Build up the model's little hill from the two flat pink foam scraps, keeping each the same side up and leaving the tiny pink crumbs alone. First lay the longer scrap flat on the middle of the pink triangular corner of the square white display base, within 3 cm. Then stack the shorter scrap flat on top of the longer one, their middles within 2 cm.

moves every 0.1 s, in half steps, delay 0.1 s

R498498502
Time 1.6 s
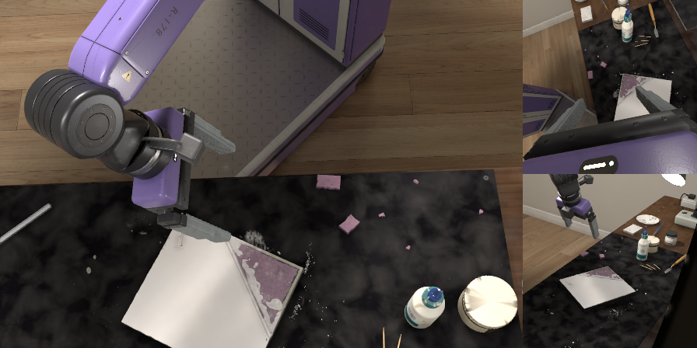C567 R478706330546589504497506400110e485633402

R505504505
R516514514
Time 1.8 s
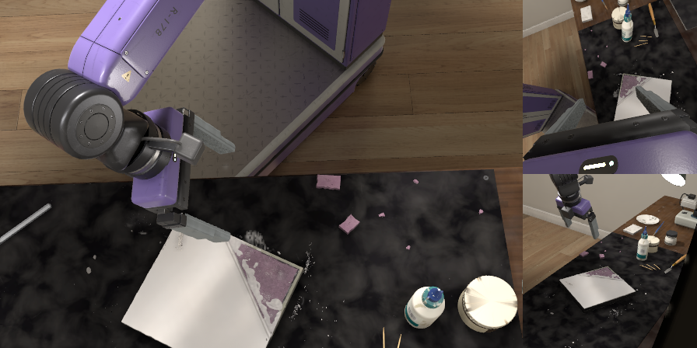C567 R478706330546589504497506400110e485633402

R530526522
R539536528500500500496
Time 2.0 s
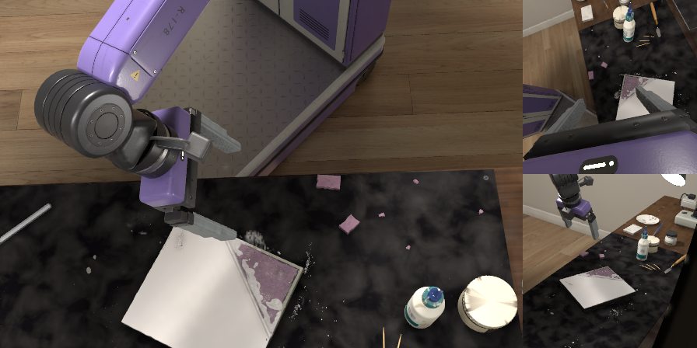C567 R480708331546589504497506400110e486633403

R550544537500500498500
R561550543497502494481
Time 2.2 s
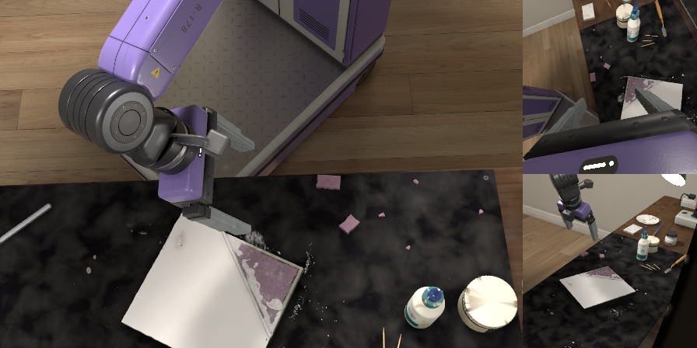C567 R485713334546589504497506400106e489635407

R568554548496504486500
R572554547495506479477
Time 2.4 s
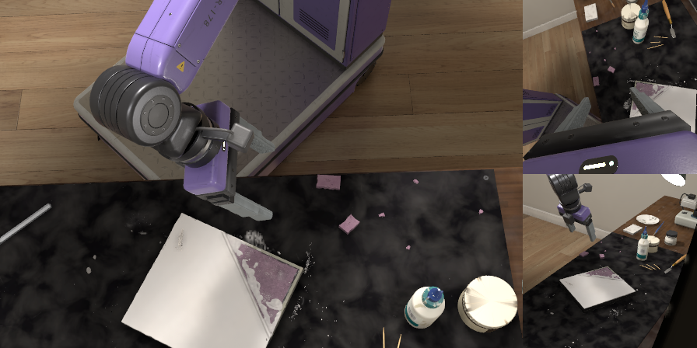C567 R493719339549587503496505400087e492638412

R570554546494506475500
R567554542494506473482
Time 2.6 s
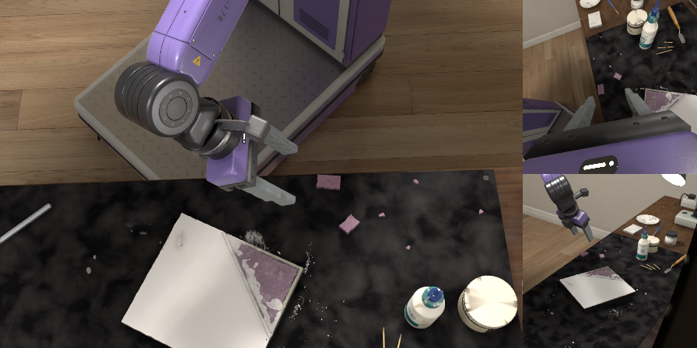C567 R502727346558581499494503400064e495642420

R558554537492506475500
R547552531495506479500
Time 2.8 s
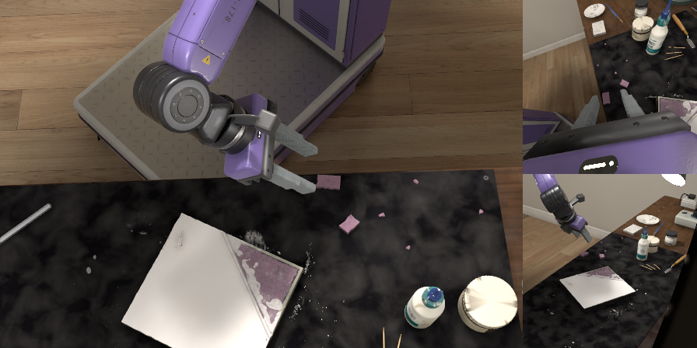C567 R508732349564577496492502400048e495643421

R534546523496504484500
R523542515496502488500
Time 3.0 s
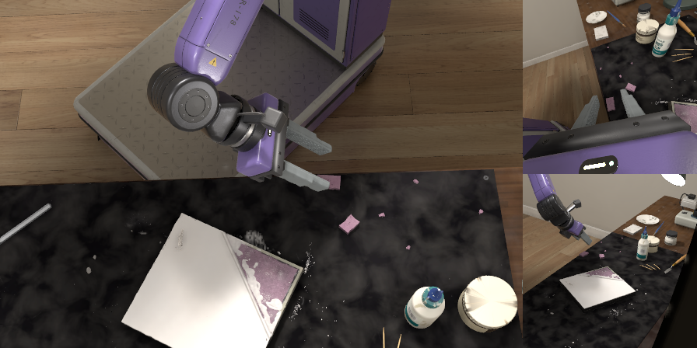C567 R513738352569572494490501400048e497647424

R514534510499502492500
R505526505500502498503
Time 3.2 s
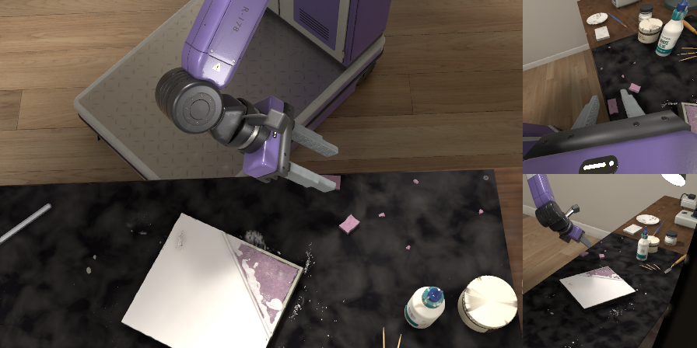C567 R515743353572569493490500401048e497651424

R501514504
hold
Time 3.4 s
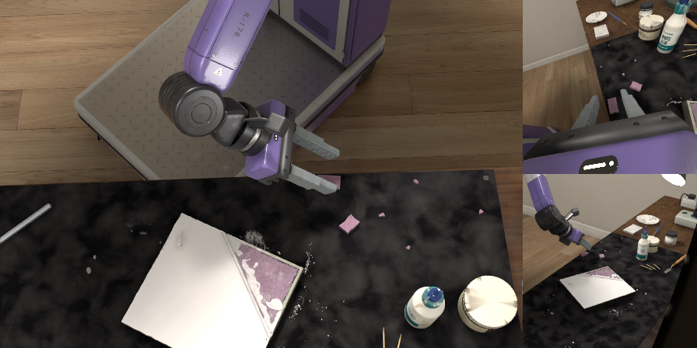C567 R515745353572569492489500401048e497653424

R498498502500500500497
hold
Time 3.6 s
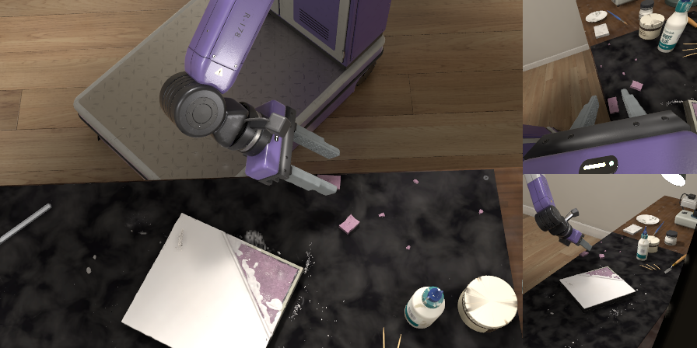C567 R515746353572569492489500401051e497653425

hold
R500498500
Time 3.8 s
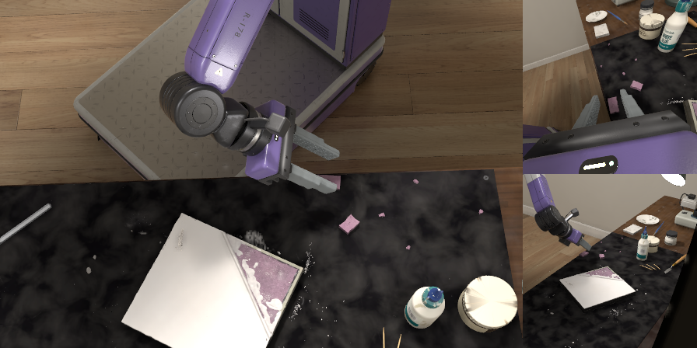C567 R516746353572569492489500401046e497653425

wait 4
R498496502
R498494502
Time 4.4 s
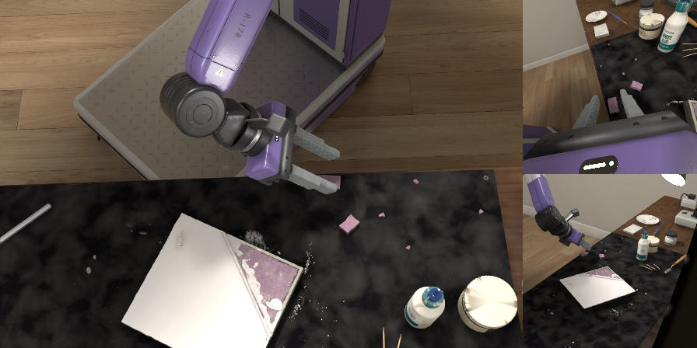C567 R516746353572569492489500401046e497654424

hold
hold
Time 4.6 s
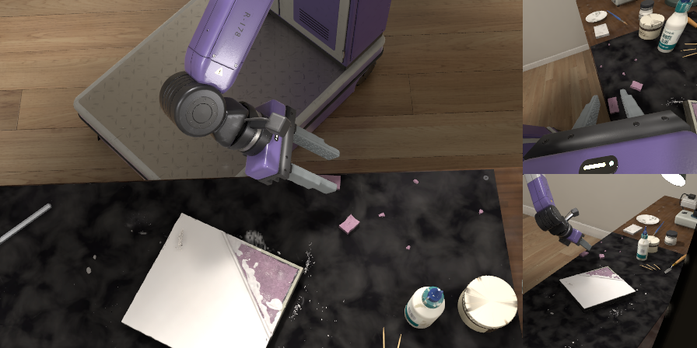C567 R515745353572569492489500401046e497653425

R498498502500500498494
R498500502
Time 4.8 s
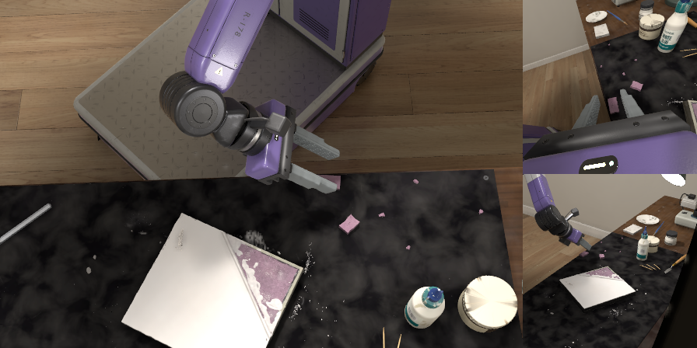C567 R515745353572569492489500401046e497653425

R498502500
R500504500500498500500
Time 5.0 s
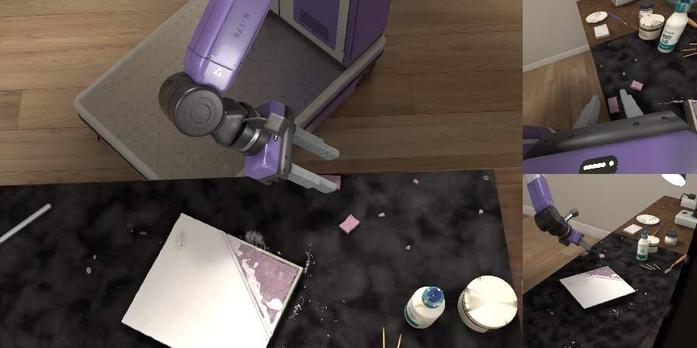C567 R515746354572568492489500401040e497654424

R500506502
R500506502
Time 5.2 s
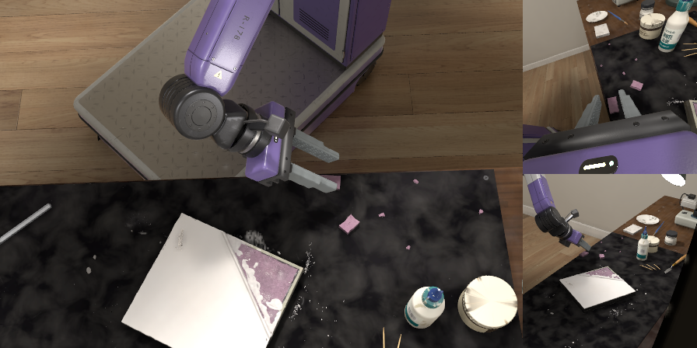C567 R515746353572568493490500401040e497654424

R500506500
R500506500
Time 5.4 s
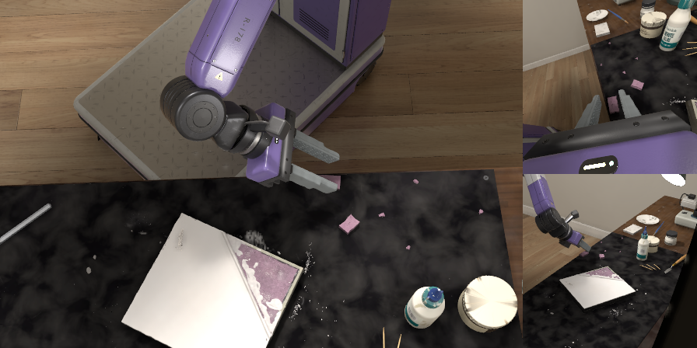C567 R516748353572569493490500401040e497655424

R500506502
R498506502
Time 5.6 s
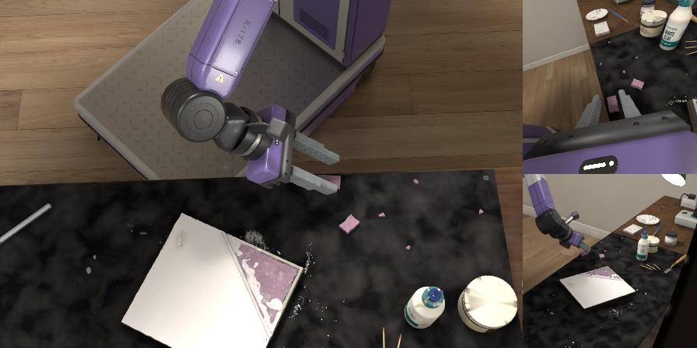C567 R516748353572569493490500401040e497656424

R498506500
R498506500
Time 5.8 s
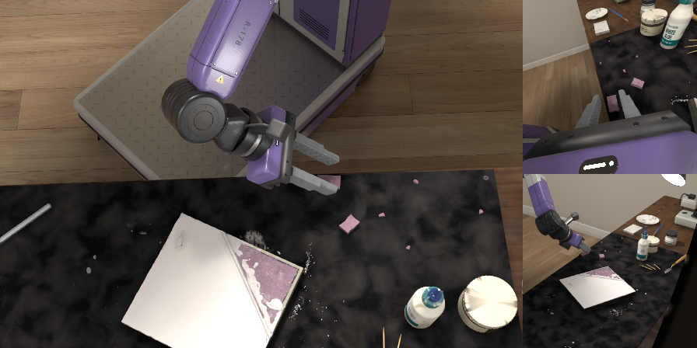C567 R516750353573568493490500401040e497657423

R500506502
R500506502
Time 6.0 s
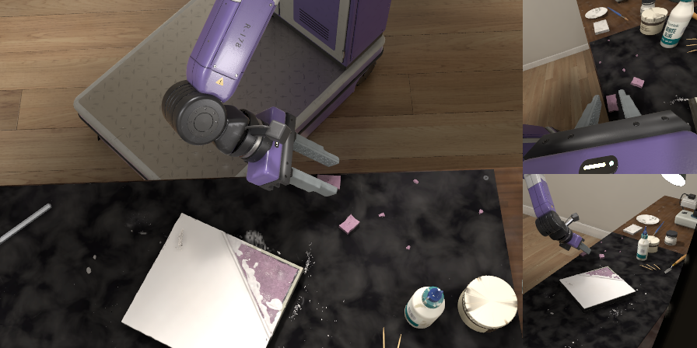C567 R516750353573568493490500401040e497657423

R498506502
R498506500
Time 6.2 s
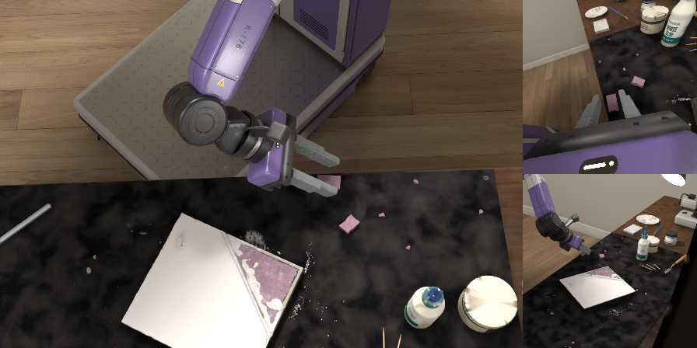C567 R516751354573568493490500401040e497658423

R498506500
R498506500
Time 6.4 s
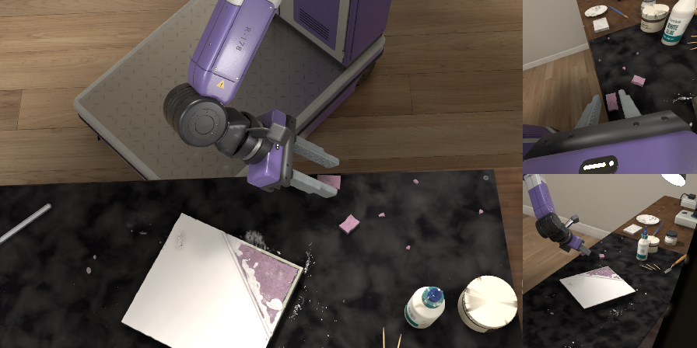C567 R516752353573568493490500401040e497659423

R498506500
R498506500
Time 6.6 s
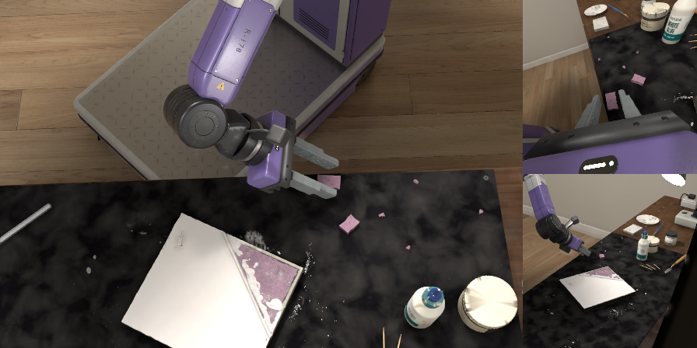C567 R516753353573568493490500401040e497659423

R498498502
hold
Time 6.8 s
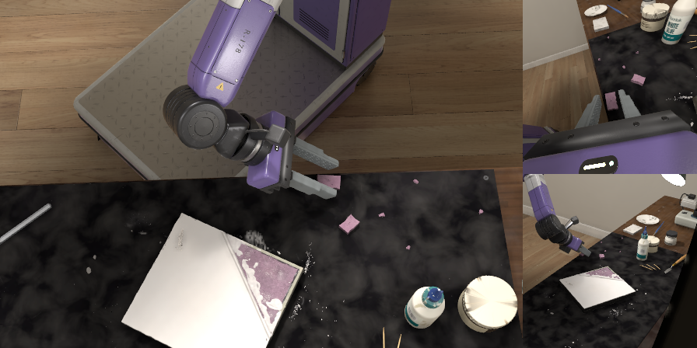C567 R516753353573568492490500401040e497660423

hold
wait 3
R502496500500500502490
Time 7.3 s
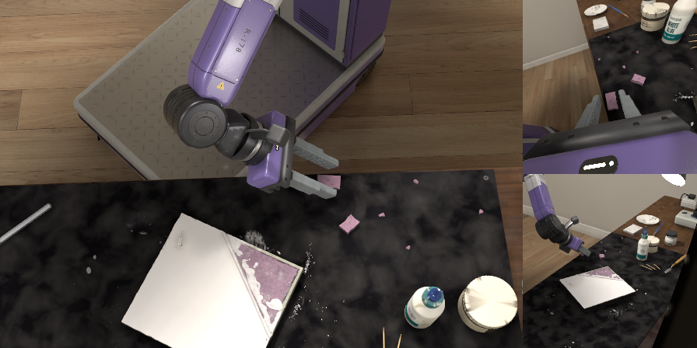C567 R516753354573568493490500401040e497659423

R506496499500500502476
hold
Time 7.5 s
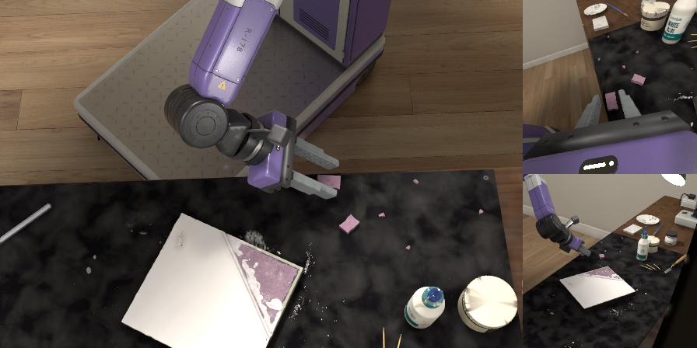C567 R516753353572569493490500401039e497659423

hold
hold
